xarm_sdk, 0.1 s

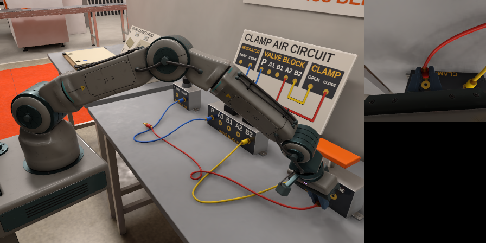R 562 -556 46, 41 -19 -89, 13 98 -15, 15. Base. Camera -97 -787 599, 56 69 -46, 78 -63 -1
arm.set_servo_cartesian([561.8, -556.4, 45.7, -170.4, 25.4, 176.5])
arm.set_gripper_position(115)
base.move(0.0, 0.0, 0.0)

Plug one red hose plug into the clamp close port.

arm.set_servo_cartesian([574.3, -560.2, 49.5, -170.3, 25.5, 176.3])
arm.set_gripper_position(3)
base.move(0.2, 0.0, 0.0)
